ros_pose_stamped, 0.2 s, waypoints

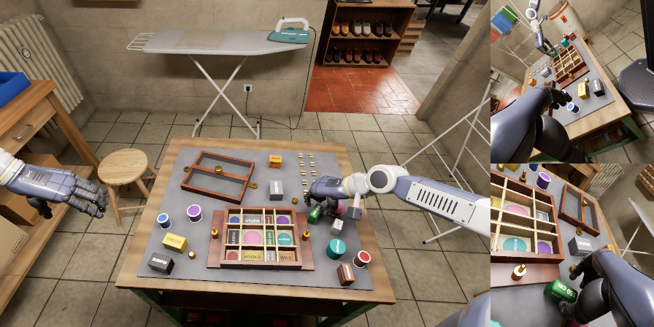R 478 -260 70, 0 0 -100, 66 75 0, 24, tips 15 19 125, 15 74 126, 6 43 74, -10 41 66, -22 39 59. L 430 363 211, 0 0 -100, 3 100 0, 96, tips 15 12 123, 21 -106 124, 4 -106 125, -13 -107 122, -28 -104 102. Base. Camera 112 -7 697, 67 -6 -74, -9 -100 0
right_pose: {position: {x: 0.4776, y: -0.2601, z: 0.0703}, orientation: {x: -0.353, y: -0.935, z: 0.001, w: 0.002}}
right_gripper: {position: 0.0244}
right_thumb: {thumb_x: 0.0151, thumb_y: 0.0192, thumb_z: 0.1246}
right_index: {index_x: 0.0155, index_y: 0.0737, index_z: 0.1256}
right_middle: {middle_x: 0.0061, middle_y: 0.0435, middle_z: 0.0744}
right_ring: {ring_x: -0.0098, ring_y: 0.0406, ring_z: 0.0661}
right_little: {little_x: -0.0215, little_y: 0.0389, little_z: 0.0595}
left_pose: {position: {x: 0.4298, y: 0.3634, z: 0.2114}, orientation: {x: 0.014, y: 1.000, z: 0.000, w: 0.001}}
left_gripper: {position: 0.0960}
left_thumb: {thumb_x: 0.0150, thumb_y: 0.0120, thumb_z: 0.1231}
left_index: {index_x: 0.0211, index_y: -0.1057, index_z: 0.1242}
left_middle: {middle_x: 0.0040, middle_y: -0.1062, middle_z: 0.1253}
left_ring: {ring_x: -0.0125, ring_y: -0.1069, ring_z: 0.1215}
left_little: {little_x: -0.0281, little_y: -0.1044, little_z: 0.1022}
base: {forward: 0.0000, left: 0.0000, turn_left: 0.000}

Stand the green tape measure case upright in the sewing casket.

right_pose: {position: {x: 0.4776, y: -0.2601, z: 0.0583}, orientation: {x: -0.351, y: -0.936, z: 0.000, w: -0.001}}
right_gripper: {position: 0.0212}
right_thumb: {thumb_x: 0.0151, thumb_y: 0.0226, thumb_z: 0.1241}
right_index: {index_x: 0.0154, index_y: 0.0695, index_z: 0.1251}
right_middle: {middle_x: 0.0060, middle_y: 0.0433, middle_z: 0.0753}
right_ring: {ring_x: -0.0099, ring_y: 0.0404, ring_z: 0.0659}
right_little: {little_x: -0.0209, little_y: 0.0390, little_z: 0.0579}
left_pose: {position: {x: 0.4305, y: 0.3638, z: 0.2111}, orientation: {x: 0.010, y: 1.000, z: 0.000, w: 0.001}}
base: {forward: 0.0005, left: -0.0001, turn_left: 0.000}
